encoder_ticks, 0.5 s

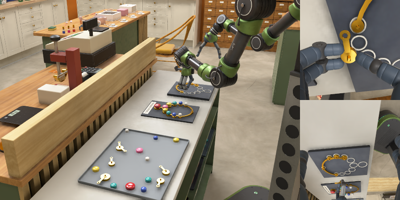R joints 9 37 69 36 -83 146, 700 -231 992, -14 22 -97, -84 -54 0, 126, tips 0 -75 146, 12 74 147, -12 74 147. L joints -9 16 84 34 -85 114, 577 89 873, -2 5 -100, 24 -97 -5, 15, tips 0 16 130, 12 -16 131, -12 -15 131. Torso joints 683. Base. Camera -711 1380 1608, 72 -57 -41, -62 -79 0
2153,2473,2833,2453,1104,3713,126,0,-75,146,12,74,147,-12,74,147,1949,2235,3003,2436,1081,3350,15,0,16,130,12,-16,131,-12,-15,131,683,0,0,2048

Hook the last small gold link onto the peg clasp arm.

2154,2473,2833,2453,1104,3713,126,0,-75,146,12,74,147,-12,74,147,1933,2253,2938,2444,1118,3315,0,0,13,129,12,-12,129,-12,-11,129,683,0,0,2048
